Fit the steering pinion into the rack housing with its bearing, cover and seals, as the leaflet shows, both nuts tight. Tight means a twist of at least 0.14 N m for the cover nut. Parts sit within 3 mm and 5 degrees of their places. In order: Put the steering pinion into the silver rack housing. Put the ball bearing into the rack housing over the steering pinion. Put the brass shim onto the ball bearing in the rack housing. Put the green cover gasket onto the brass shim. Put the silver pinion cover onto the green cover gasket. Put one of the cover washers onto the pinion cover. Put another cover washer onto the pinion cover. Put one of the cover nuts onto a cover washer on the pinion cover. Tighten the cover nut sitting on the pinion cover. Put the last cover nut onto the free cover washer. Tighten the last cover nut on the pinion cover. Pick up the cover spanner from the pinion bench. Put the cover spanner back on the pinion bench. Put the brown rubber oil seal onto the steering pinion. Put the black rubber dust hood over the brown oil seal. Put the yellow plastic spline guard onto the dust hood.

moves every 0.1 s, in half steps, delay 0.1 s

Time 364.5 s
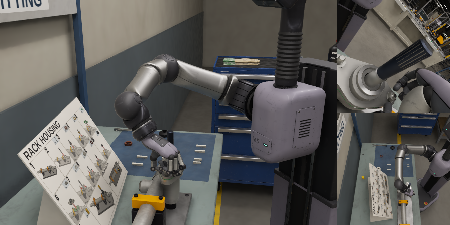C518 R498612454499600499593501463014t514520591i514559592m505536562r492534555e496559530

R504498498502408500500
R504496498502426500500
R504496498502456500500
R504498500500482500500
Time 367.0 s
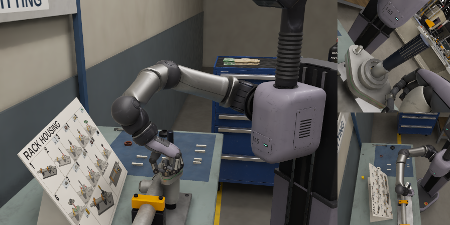C518 R499612453499600499599501488001t514528590i516546591m506537557r492534551e497561522

R498500500500600500500i501495498r500501498
R498500500498592498500t501506498m500500498
R498498500498574498500i501494497r500501498
R498498500498544500500m500501499
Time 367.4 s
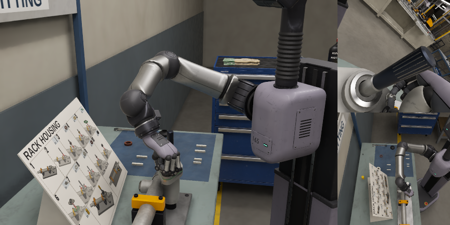C518 R499612453499600500573501432000t514529590i516545591m506537554r492535548e498556536

R500498500500520500500t501503498i500496498m500500499
Rt501500500i500499500m500500501r500499501
Rt501498500i500501500
Rt500497500i500503500m500500501
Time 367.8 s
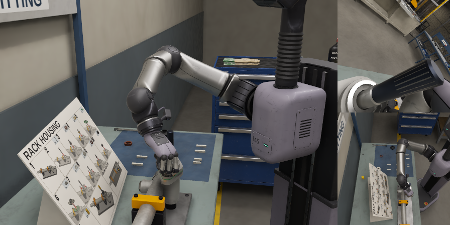C518 R499612453499600500558500419000t514529590i516545591m506538553r492536547e499554540

Rt500496500i500504499
Rt500494500i499509500m500499501r500500501
Rt500493500i498514500m500499504r500499504
Rt500495500i497514500m499500505r500499505
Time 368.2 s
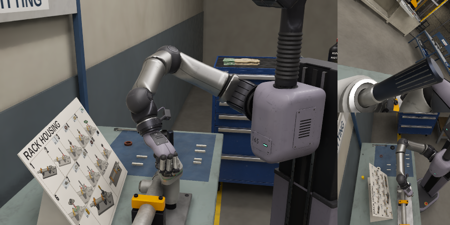C518 R498612453499600500558500419005t514525590i516549591m506537555r492535548e499554540

Ri498508500m499500505r500499505
R502500498i500501500m500500504
R502500500500490500500i500497501m500500503r500500502
R502500498500464500500
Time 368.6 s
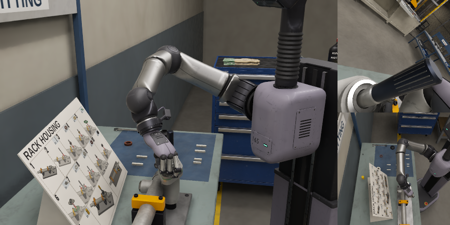C518 R498612453499600500558500419016t514520590i514561591m505537561r492534554e499553540

R502500498500436500500
R502500496500414500500
R504502496500404500500
R506500499500398500500e496534415
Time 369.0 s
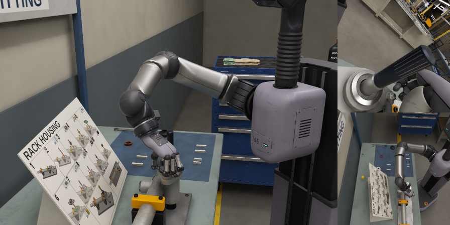C518 R498612453499600500582500442015t514520590i514559592m505537562r492534555e497558534

R506500501500400500500
R506500501502408500500
R504500500502426500500
R504498500500456500500
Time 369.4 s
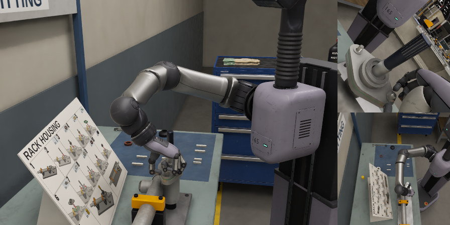C518 R498612454500600499600500501015t514520590i514559592m505537562r492534555e497563519

hold
R500498502500496502500
hold
Ri500499499
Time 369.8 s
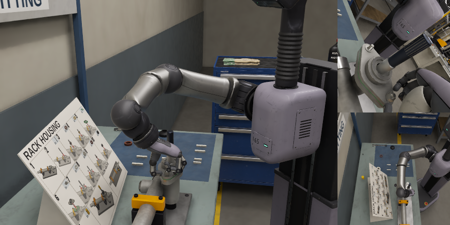C518 R499612454500600499598500520016t514520590i514560592m505537562r492534555e498563514

hold
hold
hold
R502500500500484500500
R504500500500470500500t500504501i500499500
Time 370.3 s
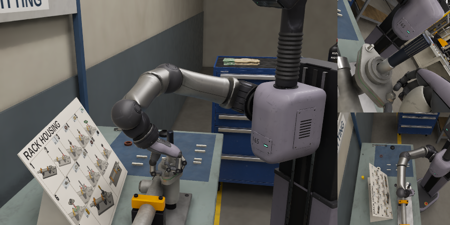C518 R498612454499600499598501521016t514520590i514560592m505537562r492534555e498563514

R504500500500472500500i500499500
Rt501504500
hold
hold
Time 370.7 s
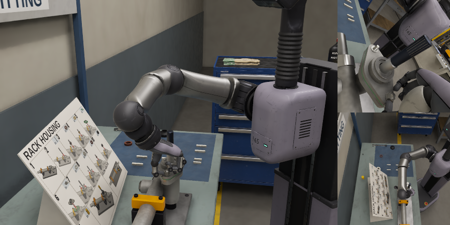C518 R499612454500600499594500534011t514524591i514559592m505537562r492534555e499564511

Rt500501500
Rt499498500i500498500
Rt500501499i501496499m500500499r500500499
Rt500504498i501493498m500500497r500500497
Rt501505498i501493498
R502498500t500500501i500498501m500500501r500500502
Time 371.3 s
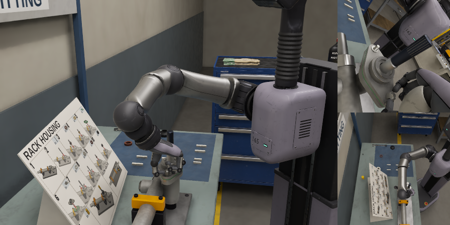C518 R499612454500600499594501534006t515526589i515554590m505537560r492534553e499564511

Rt500496502i500497502
Ri500497501
Ri501495500
Ri501495500m500500501
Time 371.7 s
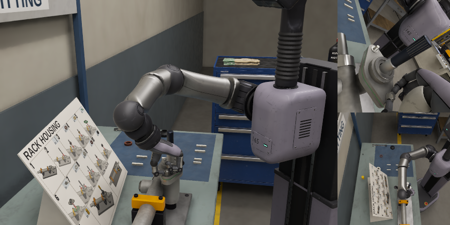C518 R499612454500600499594501534007t515524591i515550592m505537562r492534556e499564511

Rt500501500i500499500
Rt500504499i500498499m500500499r500500499
Rt500507497i500495497m500500497r500500497
Rt500503500i500497500m500499500r499500500
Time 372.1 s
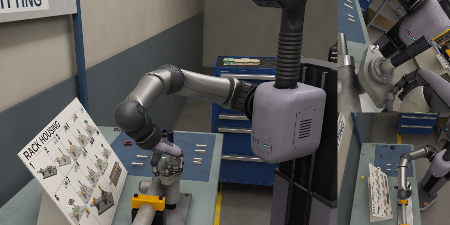C518 R499612454500600499594501534004t515525590i515548592m505537562r492534555e499564511

Rt500501500i500499500m500500501r500500501
Rt500503499i500497499m499500500r500501500
Rt501507498i501494497m500500497r500500497
Rt501507497
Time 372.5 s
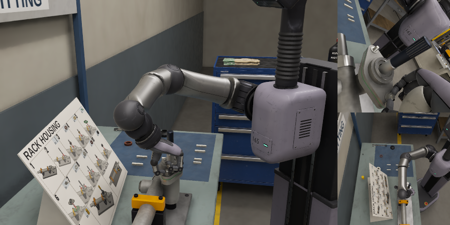C518 R499612454500600499594501534002t514527590i516546591m505537562r492534555e499563511

Rt501507497i501494497m500500497r500500498
Rt501506498m500500497r500500498
Rr500500498
R500500498500504500500m500500497r500500498
R500500498500524500500r500500498
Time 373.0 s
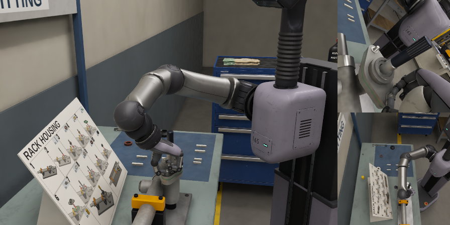C518 R499612454500600499594501534000t515529590i516545591m506537558r492534551e499564511

R498500498500546500500i501494497m500500498r500501498
R498500498500568500500m500500498r500501498
R498500498500582500500t501506498m499500498r500501498e486494565
R498500498500592500500m499500498
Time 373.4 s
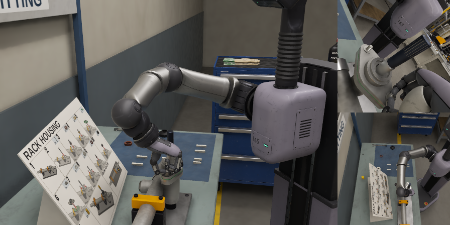C518 R499612454499600499599501511000t514529590i516545591m506538556r491535549e498563517

R498500498500596500500m500500498r500501499
R496500498500596500500m500500498
R496500498500592500500
R496500500500584498500
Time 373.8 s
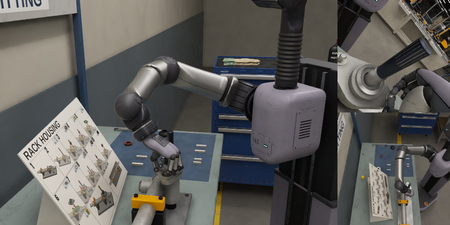C518 R499612453498600500589501455000t514529590i516545591m506538553r491536547e497559530

R498500502498570498500i501494497
R500500502498546500500e507484537
R500500502500522500500t501504498i501495498
Rt500501499i500498499
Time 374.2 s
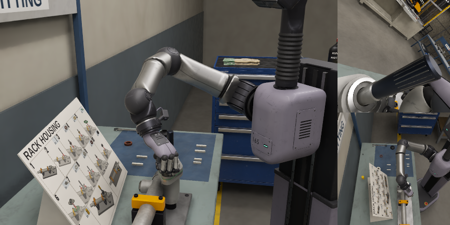C518 R499612453499600500561500421000t514530590i516545591m506538553r491536547e499555540

Rt500499500i500501500
Rt500497500i500502500
Rt501496500i500503500
Rt500495500i499504500
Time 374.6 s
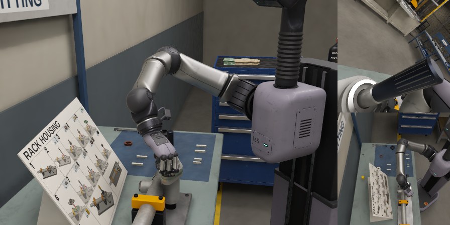C518 R498612453499600500558501419001t514529590i516546591m506538553r491536547e499554541

Rt500491500i498513500m500499504r500499504
Rt500494501i498514500m500500505r500498505
Ri498514500m500500505r500498506
Ri499504500m500500505r500499504
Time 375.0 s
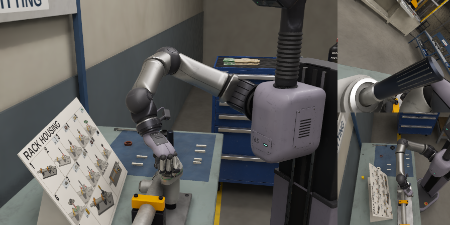C518 R498612453499600500558500419013t514521590i514557591m506537556r492535550e499554541

R502498498500496500500i500498501m500499504r500500503
R504500498500470500500m500499504r500500502
R504500498500440500500
R504500498500414500500i500499500
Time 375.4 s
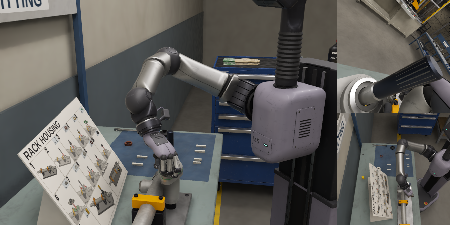C518 R498612453499600500563501422015t514520591i514560592m505537561r492534555e498555540

R502498498500398500500
R504498498500390500500
R506498497500388500500
R506498497500396500500
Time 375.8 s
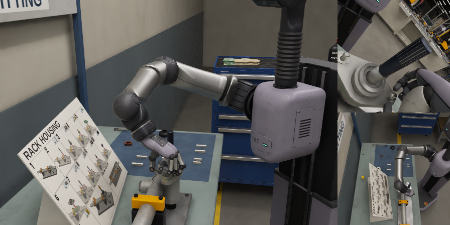C518 R498612454499600499596501471015t514520591i514559592m505536562r492534555e496561527

R506498499502412500500
R504498498502444500500
R502498500502474500500
R502498502500492502500
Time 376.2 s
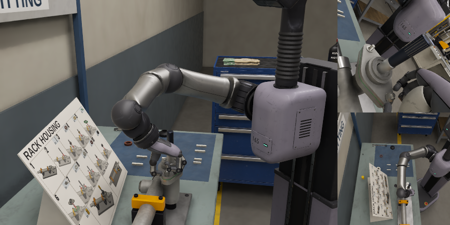C518 R499612454500600499596500526015t514520591i514559592m505536562r492534555e499563513

hold
hold
hold
hold
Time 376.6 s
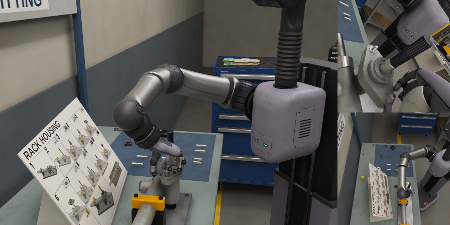C518 R498612454499600499595501530015t514520591i514559592m505536562r492534555e499563512

Rt501505500i501495500
hold
Rt500504500i500495500
Ri501495500
Rt500501500i501495500
